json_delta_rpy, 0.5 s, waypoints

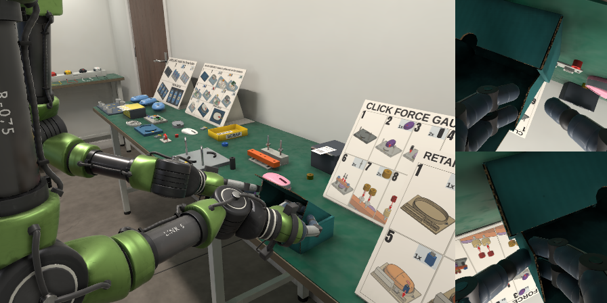R 532 -8 81, 78 54 -33, -46 84 28, 0, tips 0 -8 144, 12 6 146, -12 7 146. L 464 137 91, 93 -7 -35, -4 95 -29, 24, tips 0 21 146, 12 -20 146, -12 -20 146. Base. Camera 154 -615 505, 30 89 -35, 94 -33 -5

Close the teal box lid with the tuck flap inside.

{"right": {"position": {"x": -1.1, "y": 0.7, "z": 0.2}, "rotation": {"roll": -0.3, "pitch": 0.3, "yaw": 0.1}, "thumb": {"thumb_x": 0.0, "thumb_y": 9.2, "thumb_z": -3.6}, "index": {"index_x": 0.0, "index_y": -7.8, "index_z": -3.4}, "middle": {"middle_x": 0.0, "middle_y": -8.8, "middle_z": -4.2}}, "left": {"position": {"x": -18.2, "y": 38.3, "z": 15.0}, "rotation": {"roll": -22.1, "pitch": 17.2, "yaw": -4.5}, "thumb": {"thumb_x": 0.0, "thumb_y": 0.1, "thumb_z": -0.2}, "index": {"index_x": 0.0, "index_y": 0.6, "index_z": 0.0}, "middle": {"middle_x": 0.0, "middle_y": -0.1, "middle_z": 0.0}}, "base": {"forward": -0.3, "left": 0.0, "turn_left": 0.0}}
